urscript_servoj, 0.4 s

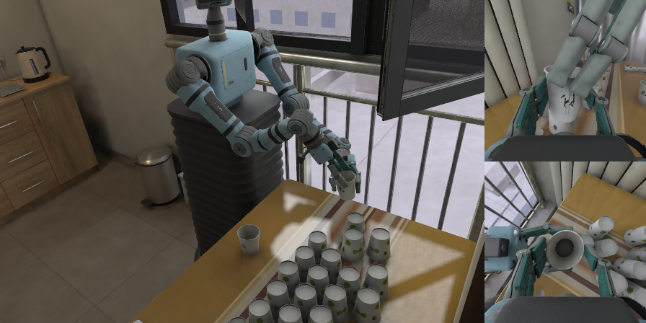R joints 37 -11 89 6 -96 -24, 553 -85 196, 47 29 -83, 51 -86 -2, 66. L joints 37 -10 32 96 -53 -120, 562 -77 157, 50 -86 -1, -86 -50 -7, 61. Torso joints 367. Camera 979 -1016 902, -57 63 -53, 78 62 -10
servoj([0.6439, -0.1865, 1.5506, 0.1112, -1.6770, -0.4128]) # right
rq_move(114) # right
servoj([0.6394, -0.1778, 0.5620, 1.6841, -0.9264, -2.0878]) # left
rq_move(126) # left
set_torso([0.367])

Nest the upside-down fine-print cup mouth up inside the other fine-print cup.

rq_move(120) # right
servoj([0.6404, -0.1777, 0.5603, 1.6835, -0.9267, -2.0877]) # left
rq_move(52) # left
